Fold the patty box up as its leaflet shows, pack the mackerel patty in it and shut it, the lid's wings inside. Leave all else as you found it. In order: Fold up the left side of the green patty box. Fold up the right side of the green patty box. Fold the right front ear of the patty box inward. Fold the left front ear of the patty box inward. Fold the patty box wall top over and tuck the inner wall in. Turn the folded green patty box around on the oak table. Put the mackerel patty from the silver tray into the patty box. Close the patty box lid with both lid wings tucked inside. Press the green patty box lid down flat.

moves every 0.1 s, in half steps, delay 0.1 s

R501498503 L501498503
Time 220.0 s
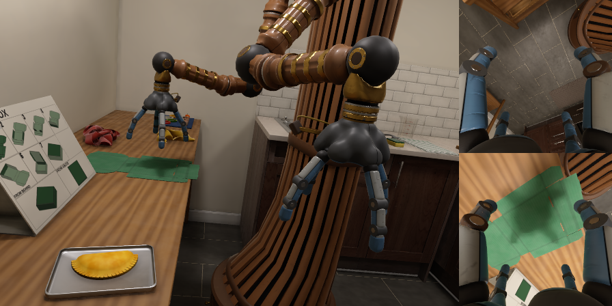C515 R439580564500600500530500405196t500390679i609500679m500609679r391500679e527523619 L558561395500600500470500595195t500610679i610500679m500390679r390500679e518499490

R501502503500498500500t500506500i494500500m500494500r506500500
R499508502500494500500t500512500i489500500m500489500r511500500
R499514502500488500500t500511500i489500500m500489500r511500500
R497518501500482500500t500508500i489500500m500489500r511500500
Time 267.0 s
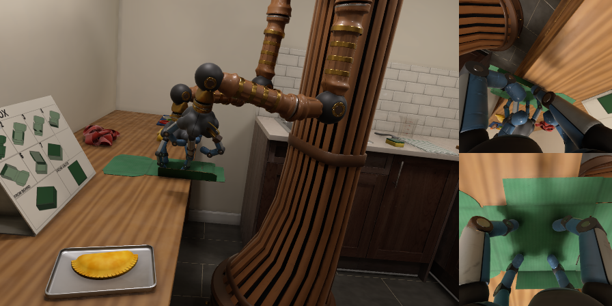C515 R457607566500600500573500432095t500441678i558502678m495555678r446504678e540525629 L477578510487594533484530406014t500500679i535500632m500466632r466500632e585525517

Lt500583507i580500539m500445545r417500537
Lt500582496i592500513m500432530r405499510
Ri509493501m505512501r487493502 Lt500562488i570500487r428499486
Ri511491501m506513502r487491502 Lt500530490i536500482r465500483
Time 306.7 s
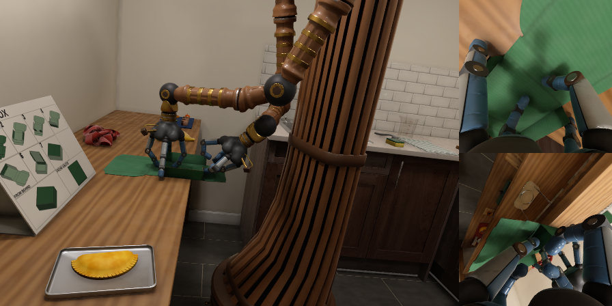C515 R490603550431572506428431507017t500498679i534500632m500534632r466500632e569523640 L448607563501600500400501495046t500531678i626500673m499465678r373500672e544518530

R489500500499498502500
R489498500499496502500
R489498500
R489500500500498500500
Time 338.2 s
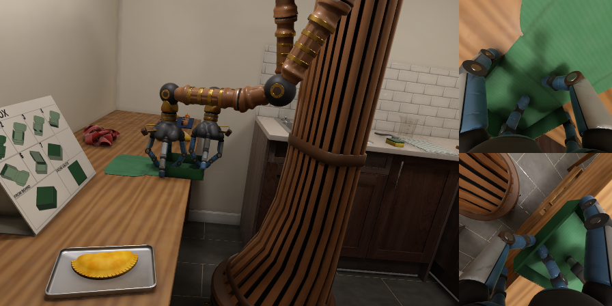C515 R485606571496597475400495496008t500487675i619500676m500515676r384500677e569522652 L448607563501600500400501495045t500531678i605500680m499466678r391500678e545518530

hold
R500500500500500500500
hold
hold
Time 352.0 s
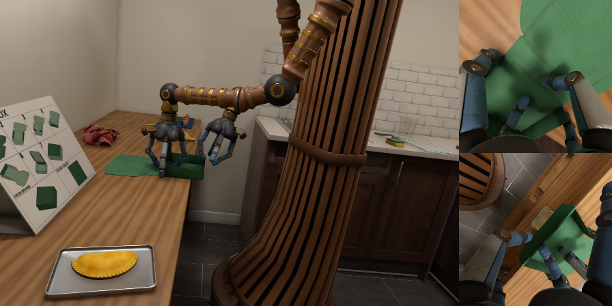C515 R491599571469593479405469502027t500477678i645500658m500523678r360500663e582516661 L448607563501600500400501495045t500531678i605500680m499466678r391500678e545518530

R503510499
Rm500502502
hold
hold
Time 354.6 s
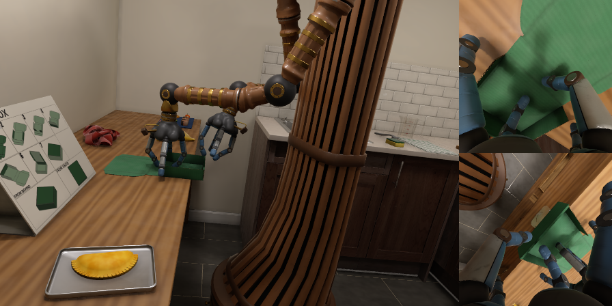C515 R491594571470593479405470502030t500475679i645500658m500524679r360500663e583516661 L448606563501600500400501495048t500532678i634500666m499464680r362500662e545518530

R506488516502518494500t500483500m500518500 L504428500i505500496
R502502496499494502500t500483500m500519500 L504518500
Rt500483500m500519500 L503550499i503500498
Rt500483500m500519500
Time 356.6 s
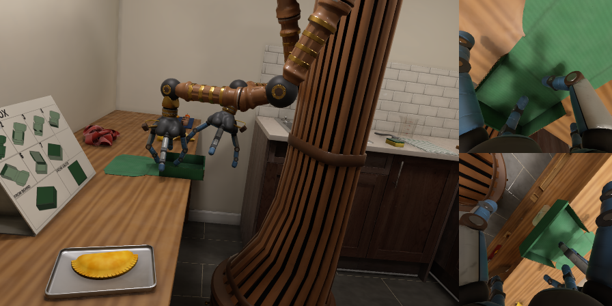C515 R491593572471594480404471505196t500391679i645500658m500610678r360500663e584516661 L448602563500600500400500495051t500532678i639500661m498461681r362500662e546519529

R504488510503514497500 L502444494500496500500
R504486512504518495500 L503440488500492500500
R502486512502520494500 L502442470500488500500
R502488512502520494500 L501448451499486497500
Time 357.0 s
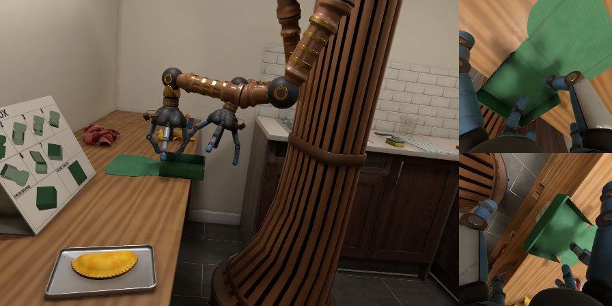C515 R492590575472595485405474517196t500391679i645500658m500610678r360500663e585516658 L448589561499600501400500491051t500532678i639500661m498461681r362500662e549520528

R502486512502518494500 L501452431499484497500
R501486509502518494500 L501454414500482500500
R502488505504520495500 L503460406500484500500
R502488501504520495500 L503468406499484497500
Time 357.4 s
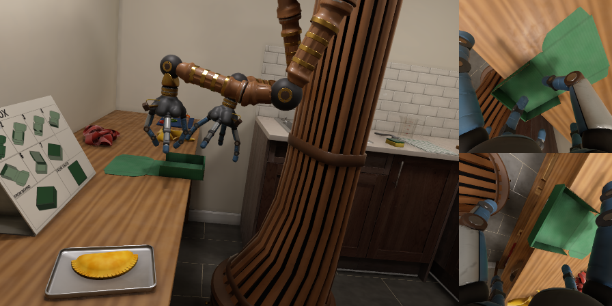C515 R492587577474596491407478530196t500391679i645500658m500610678r360500663e585517655 L448579545499600501402500478051t500532678i639500661m498461681r362500662e551521524

R500488500502518494500 L502476412499484497500
R498490499500518494500 L501482420498484499500
R498492499498520495500 L503484425498484499500
R498490499497520497500 L504484428500486500500
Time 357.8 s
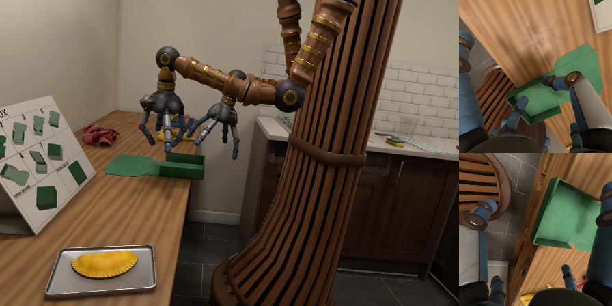C515 R492585577477597495411481542196t500391679i645500658m500610678r360500663e584518652 L449575528500600501405500468051t500532678i639500661m498461681r362500662e551521521

R497490497499518497500 L502486427500486500500
R497490497500518496500 L501488425498486499500
R493490497498520495500 L499488426498486499500
R490490498498520495500 L499488426500484500500
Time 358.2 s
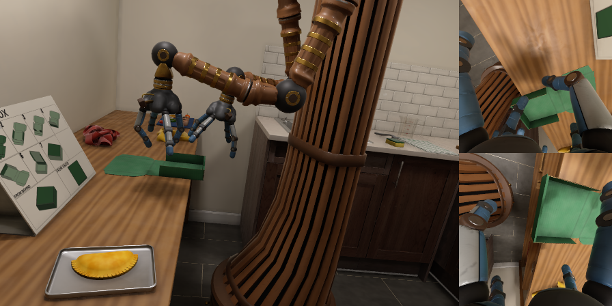C515 R490583577479598497419485557196t500391679i645500658m500610678r360500663e582519648 L449571510500600501410501457051t500532678i639500661m498461681r362500662e551521517

R489490495497518497500 L499488426500484500500
R489490495497518497500 L501486425498486499500e483496493
R489492495497520497500 L502486423498486499500
R486492496500520496500 L499488424497486501500
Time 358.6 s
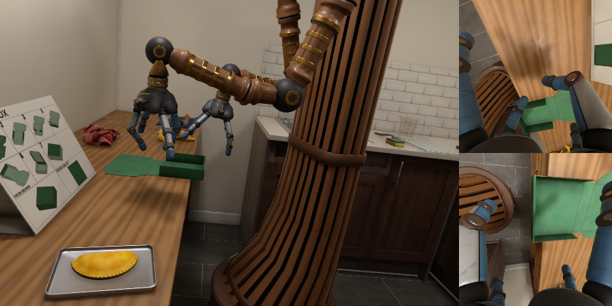C515 R488581576482598498428488568196t500391679i645500658m500610678r360500663e579521644 L448569493501600501415501447051t500532678i639500661m498461681r362500662e547520515

R485492494500518496500 L499488419497486501500
R485494494497518497500 L502490418500486500500
R484494496497520497500 L504492419500486500500
R484492496498520495500 L502492423497486501500
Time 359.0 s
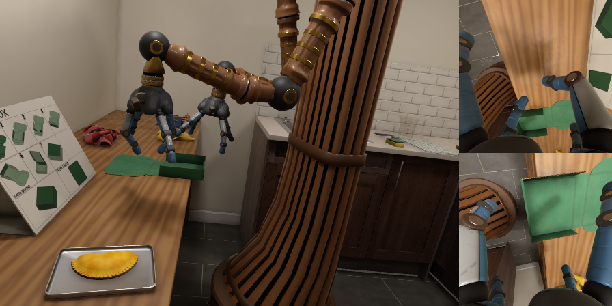C515 R485580575484599499437491577196t500391679i645500658m500610678r360500663e576522641 L448567477500600501421501439051t500532678i639500661m498461681r362500662e544518512

R484492496497518497500 L504492424497484501500
R483492495497518497500 L504492424500484500500
R483494495500520496500 L503492421500486500500
R477494493500520496500 L502492418498486499500
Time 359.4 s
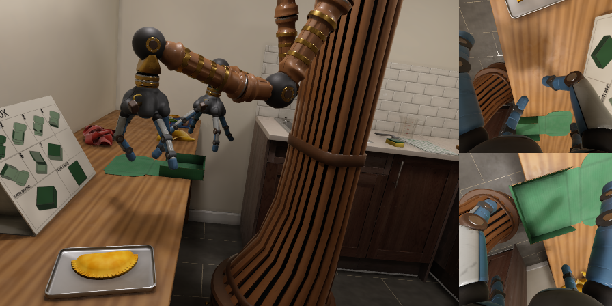C515 R480579573488599500451494587196t500391679i645500658m500610678r360500663e569524637 L449566457500600501430501429051t500532678i639500661m498461681r362500662e538515505

R475492492498518495500 L501492416497486501500
R472492490498518495500 L498492417497486501500
R470494489500520496500 L499492419498486499500
R466492488500520496500 L500490422498484499500e464472467
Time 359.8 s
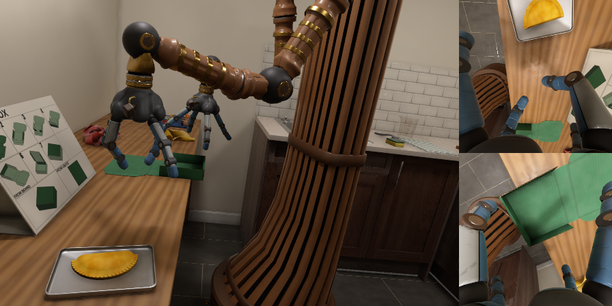C515 R474577571492600501464497593196t500391679i645500658m500610678r360500663e560525633 L448565439500600501437501422051t500532678i639500661m498461681r362500662e532510497

R464492487498518495500 L501492420499484502500
R462492486498518495500 L498494421499486502500
R460494487498518495500 L503494416497486501500
R459492485497520497500 L503494416497486501500
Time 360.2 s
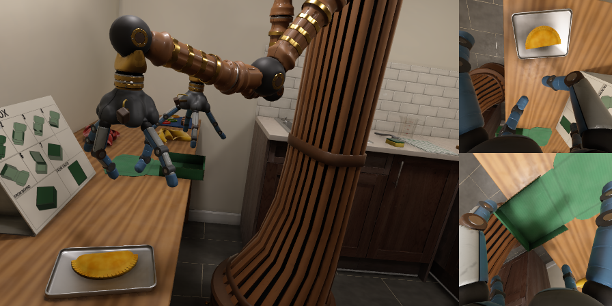C515 R467576568495600501477498597196t500391679i645500658m500610678r360500663e551526631 L448564423500600502446502416051t500532678i639500661m498461681r362500662e526505490

R457492484497520497500 L502494418497486501500
R460494486500518496500 L499494424497486501500
R469496491499512497500 L500496439497490501500
R480496496498508499500 L502496460497494501500
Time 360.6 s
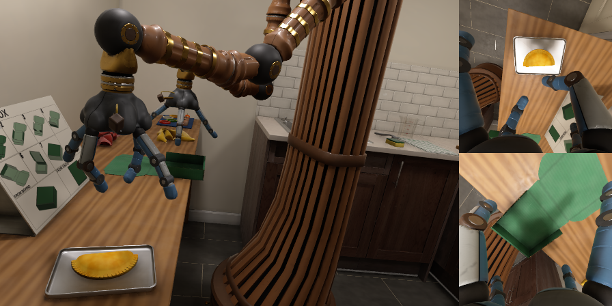C515 R457575564499600501493499600196t500391679i645500658m500610678r360500663e537525627 L448563402500600501456501410051t500532678i639500661m498461681r362500662e520495476

R494496500498504499500 L503494484
R501498503
L502496505
hold
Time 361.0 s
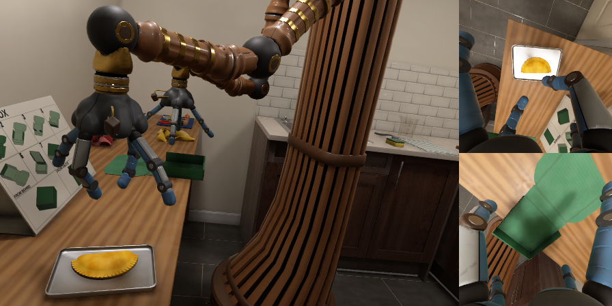C515 R455575563500600500495500600196t500391679i645500658m500610678r360500663e536525627 L448563398500600501458501409051t500532678i639500661m498461681r362500662e520494475

hold
hold
R501500503 L500498506
R500500504
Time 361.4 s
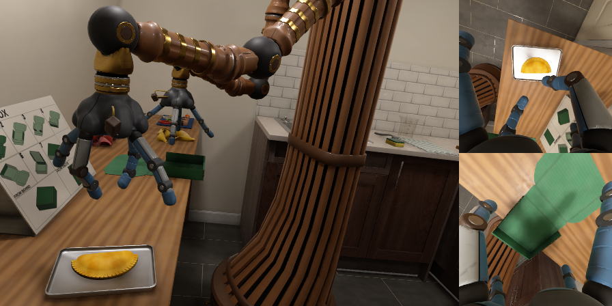C515 R455575563500600500495500600196t500391679i645500658m500610678r360500663e536525627 L448563398500600500458500409051t500532678i639500661m498461681r362500662e520494475

hold
hold
L501496503
Lt500507501m502504498r503500502
Lt500513501i490500507m502506501r509500506
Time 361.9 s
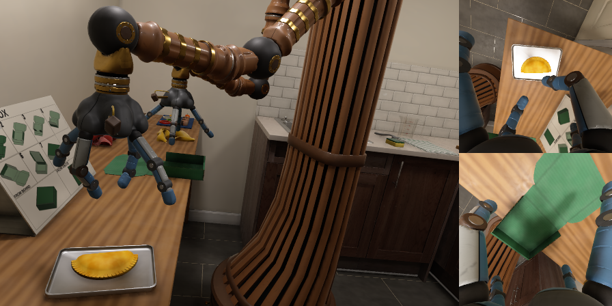C515 R455575563500600500495500600196t500391679i645500658m500610678r360500663e536525627 L448563399500600500458500409051t500532678i639500661m498461681r362500662e520495475

Lt500520505i488500508m501506501r512500508
Lt500520504i488500508m500506501r512500507
Lt500520503i487500507m500507500r513500507
Lt500521501i487500507m500507499r513500506
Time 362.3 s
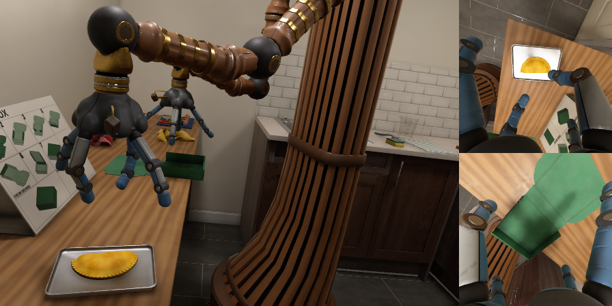C515 R455575563500600500495500600196t500391679i645500658m500610678r360500663e536525627 L448563399500600500458500409065t500552682i629500668m500467682r373500669e520495475

Lt500521500i487500506m500508498r513500506
Lt500521499i487500505m500509498r513500505
Lt500520497i487500505r513500505
Lt500518497i487500504m500504499r513500504
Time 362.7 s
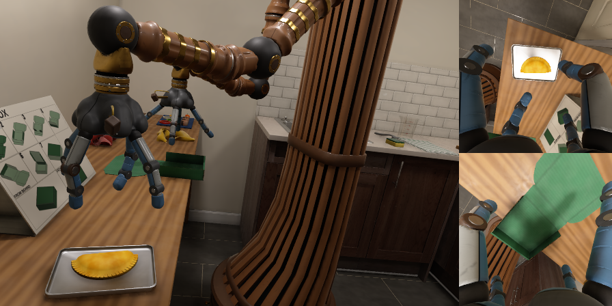C515 R455575563500600500495500600196t500391679i645500658m500610678r360500663e536525627 L448563399500600500458500409082t500579683i613500676m500476680r388500676e520495475

Lt500513497i486500504r514500504
Li486500503r514500503
Li486500503r514500503
Li486500502r514500502
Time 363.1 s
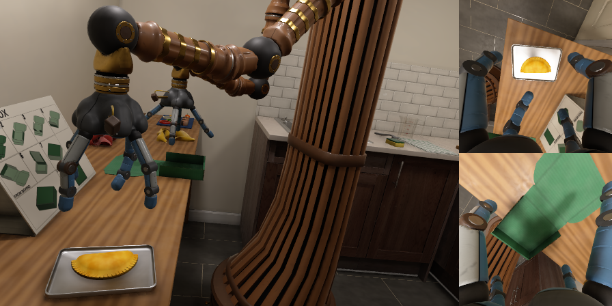C515 R455575563500600500495500600196t500391679i645500658m500610678r360500663e536525627 L448563399500600500458500409097t500598679i594500681m500480679r407500681e520495475

Li486500502r514500502
Li486500501r514500501
L502496505i486500501r514500500
Li486500500r514500500
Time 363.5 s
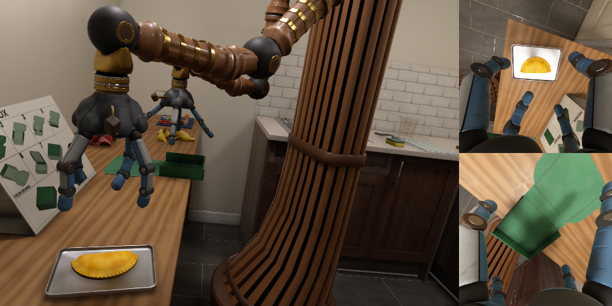C515 R455575563500600500495500600196t500391679i645500658m500610678r360500663e536525627 L448563399500600500458500409098t500598679i580500683m500480679r422500683e520495475

L503496503i486500500r514500499
Li486500499r513500499
Li487500499r513500498
R501500503 L503500503i487500498r513500498
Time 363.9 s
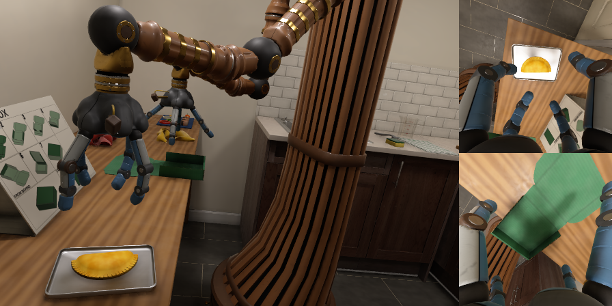C515 R455575563500600500495500600196t500391679i645500658m500610678r360500663e536525627 L448563399500600500458500409098t500598679i560500683m500480679r441500682e520495476

R501510503e494510498 L501510503i487500498r512500498e489502500
R503526503e494528498 L501524503i487500497r511500498e489518500
R504542502e494540500 L501538503i488500498r510500499e493532497
R501550503e494542500 L503548503i491500498r509500499e496536494
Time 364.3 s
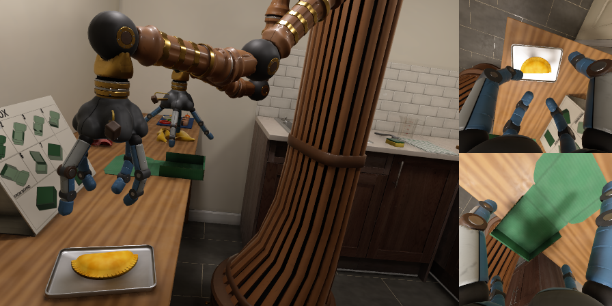C515 R455579563500600500495500600196t500391679i645500658m500610678r360500663e536530627 L448568399500600501458500409098t500598679i545500680m500480679r455500680e519499476

R499548502e494540498 L503546503i494500499e498536495
R501542503e494540498 L503540503e496534494
R503536503e494540498 L501536503e495534496
R501536503e494540498 L501534503e495534496
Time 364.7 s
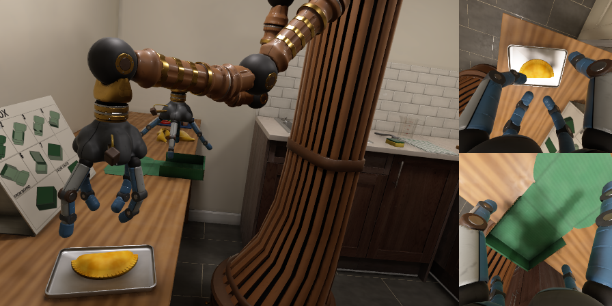C515 R455590563500600500495500600196t500391679i645500658m500610678r360500663e536539627 L448578399500600501458501409098t500598679i538500679m500480679r462500679e519509476

R502536501e492540499 L501534503e495534496
R501530503e492540499 L501528503e495534496
R500514504
hold
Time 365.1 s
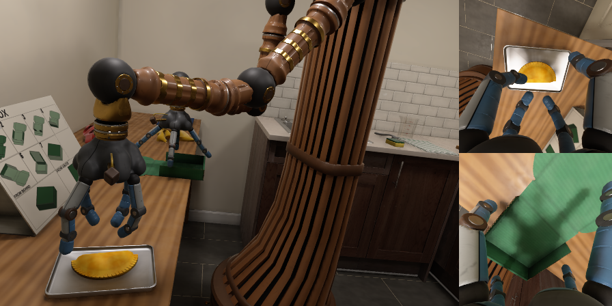C515 R455597563500600500495500600196t500391679i645500658m500610678r360500663e536547627 L448585399500600500458500409098t500598679i537500679m500480679r462500679e519516476

L503496503
hold
hold
Lt500493500m500506500
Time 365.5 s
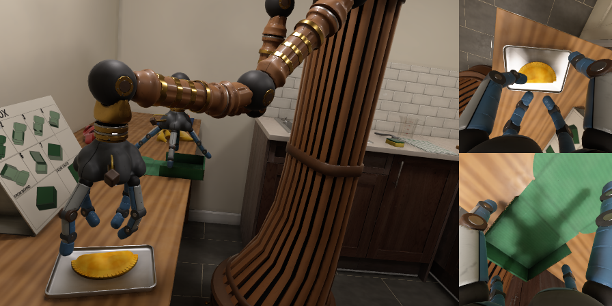C515 R455597563500600500495500600196t500391679i645500658m500610678r360500663e536546627 L448585399500600500458500409098t500598679i537500679m500480679r462500679e519516476

hold
hold
Lm500506499
Lm500507498
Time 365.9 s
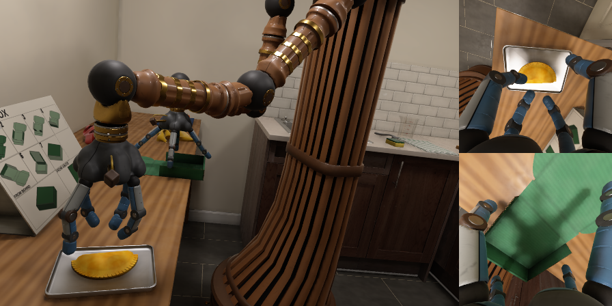C515 R455597563500600500495500600196t500391679i645500658m500610678r360500663e536546627 L448585399500600500458500409085t500591679i537500679m500486679r462500679e519516476

hold
hold
hold
hold
R501502503 L500498506500494500500
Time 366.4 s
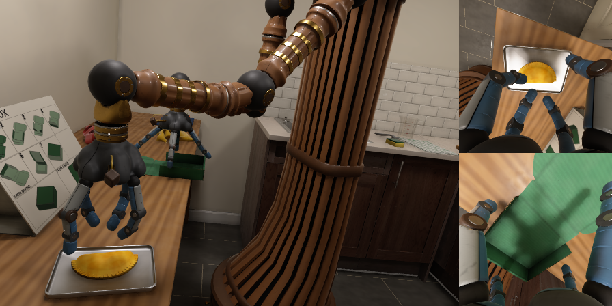C515 R455597563500600500495500600196t500391679i645500658m500610678r360500663e536546627 L448585399500600500458500409079t500591679i537500679m500492677r462500679e519516476

R499506502 L497498512500488500500
R499510502 L495498517500484500500
R501510503 L494498519502480501500
R501512503 L494502519502478501500
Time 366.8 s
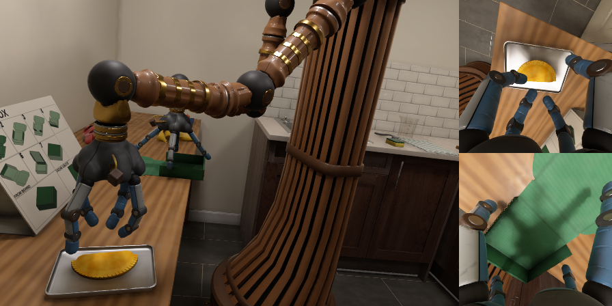C515 R455598563500600500495500600196t500391679i645500658m500610678r360500663e536546627 L447585401500600501465500406079t500591679i537500679m500492677r462500679e519516477

R502512501 L497504518501478498500
R502512501 L497504516501478498500
R501512503 L496504516502476501500
R502508505 L496508516502478501500
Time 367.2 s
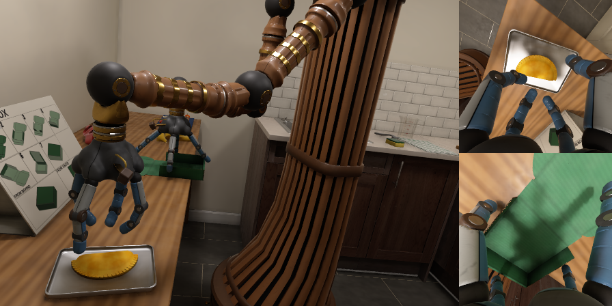C515 R455601563500600500495500600196t500391679i645500658m500610678r360500663e536546627 L446586404500600502481502402079t500591679i537500679m500492677r462500679e518516479

R503506503 L496508514500478500500
L497510512500478500500
L497512512500478500500
L497512512500478500500
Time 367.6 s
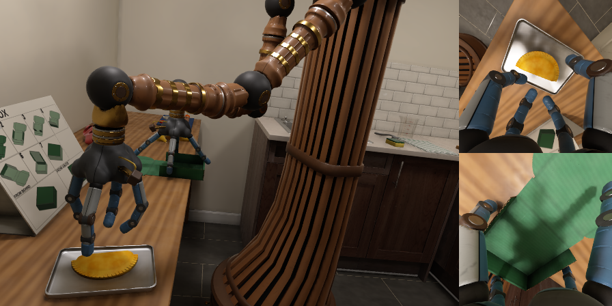C515 R455603563500600500495500600196t500391679i645500658m500610678r360500663e537546627 L444589407499600503499502400079t500591679i537500679m500492677r462500679e517517481

L498512510500478500500
L498514510502476501500
L499516508502478501500
L500518506500478500500
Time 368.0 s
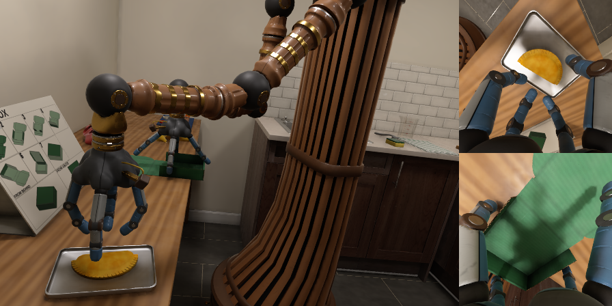C515 R455603563500600500495500600196t500391679i645500658m500610678r360500663e537546627 L443593409499600503519504402079t500591679i537500679m500492677r462500679e517517482

L501520507500478500500e490498502
L502524505500482500500
L502530501500486500500
L502532501
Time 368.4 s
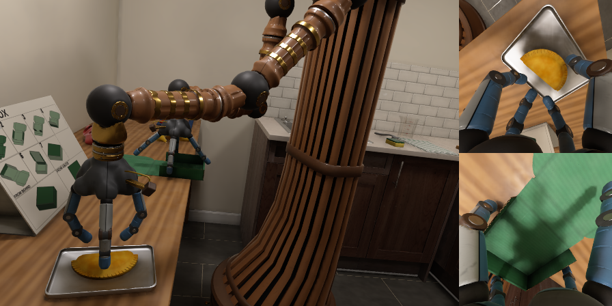C515 R455603563500600500495500600196t500391679i645500658m500610678r360500663e537547627 L443598409499600504532504405079t500591679i537500679m500492677r462500679e516517483

L501528503
L501514503
hold
hold
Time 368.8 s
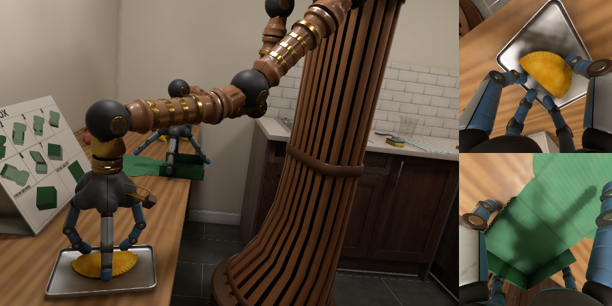C515 R455603563500600500495500600196t500391679i645500658m500610678r360500663e537547627 L443604409499600504535504406079t500591679i537500679m500492677r462500679e516516481

L503498503
Rt500503500m500496500
R500498504t500509500m500491500
R502498505498500499500t500512500m500487500
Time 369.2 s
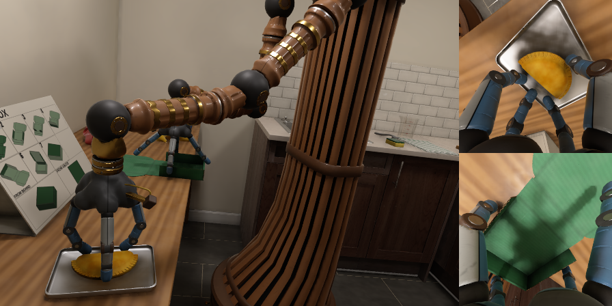C515 R455603563500600500495500600195t500393679i645500658m500607679r360500663e537547627 L443604409499600504535504406079t500591679i537500679m500492677r462500679e516516481

Rt500510500m500489500
Rt500499501i499500501m500497501r495500495
Rt500502502i494500505m500492503r498500498
Rt500505502i492500506m500490503r503500502
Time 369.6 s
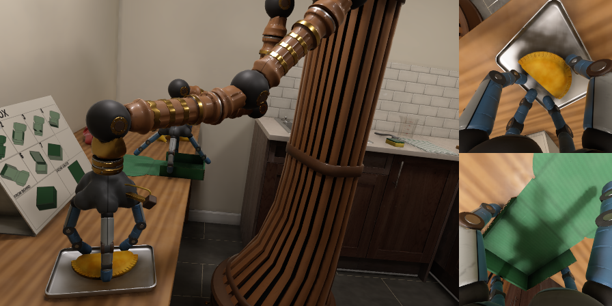C515 R455603564500600499495501600182t500399679i645500658m500600679r360500663e537547628 L443604409499600504535504406079t500591679i537500679m500492677r462500679e516516481

Ri492500506r505500504
Rt500509501i492500506m500489502r506500504
Ri492500505m499489502r506500504
Ri492500505r506500504
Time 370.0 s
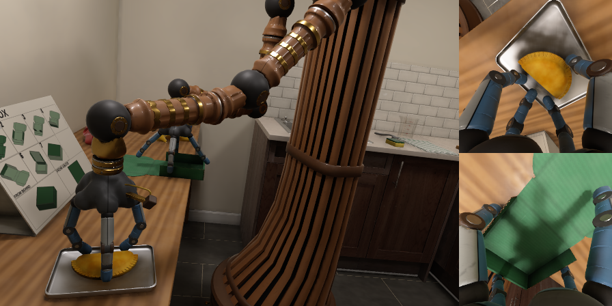C515 R455602564501600500495500600178t500400679i634500667m501598679r365500666e537547627 L443604409499600504535504406079t500591679i537500679m500492677r462500679e516516481

Ri492500505r506500504
Ri492500505
R498502504499498502500i492500505r506499504
R500502504500492504500i492500504m497489502
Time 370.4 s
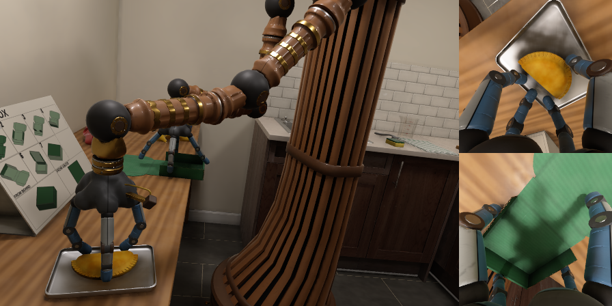C515 R455602564501600500495500600178t500401679i625500672m502598679r365501667e536547627 L443604409499600504535504406079t500591679i537500679m500492677r462500679e516516481

R500500504500484504500i492500504
R502500505500478504500
R501502507498472504500
R501502509498466504500
